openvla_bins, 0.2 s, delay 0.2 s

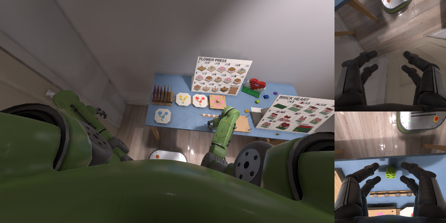R 363 123 867, 0 42 91, -99 -13 6, 47, tips 18 -32 147, 18 31 147, -18 32 147, -18 -32 147. L -443 57 716, 0 42 91, -54 76 -35, 58, tips 19 37 146, 18 -37 147, -18 -37 147, -18 37 146. Base. Camera 1666, 0 -42 -91

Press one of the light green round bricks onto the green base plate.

128 129 130 128 128 128 96 128 128 128 128 128 128 128 128 128 128 128 128 128 128 128 128 128 128 116 128 128 128 128 128 128 128 128 128 128 128 128 128 128 128
